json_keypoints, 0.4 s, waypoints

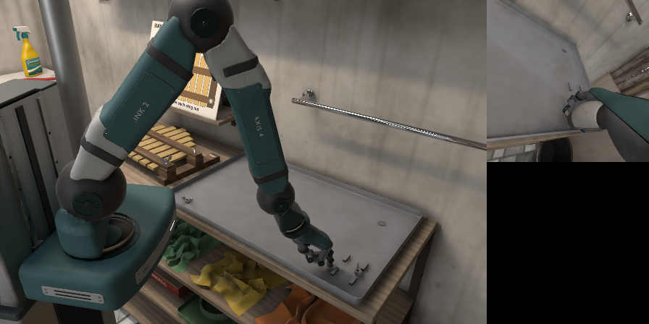R 446 172 25, -11 -4 -99, 92 37 -11, 0, tips 33 78 94, 28 109 122, 6 41 64. Base. Camera 423 -521 650, -16 87 -46, 98 18 0
{"arm": {"points": [459.1, 177.0, 143.9, 437.0, 168.5, 25.9, 455.5, 175.9, 23.6], "thumb": [32.6, 77.9, 94.4], "index": [28.2, 109.3, 121.9], "middle": [5.7, 40.5, 63.6]}, "base": [0.0, 0.0, 0.000]}

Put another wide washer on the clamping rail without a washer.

{"arm": {"points": [445.8, 205.5, 139.3, 422.1, 194.2, 21.8, 439.9, 202.9, 19.0], "thumb": [32.5, 77.8, 94.3], "index": [29.8, 108.7, 121.5], "middle": [5.7, 40.6, 63.5]}, "base": [0.0, 0.0, 0.001]}
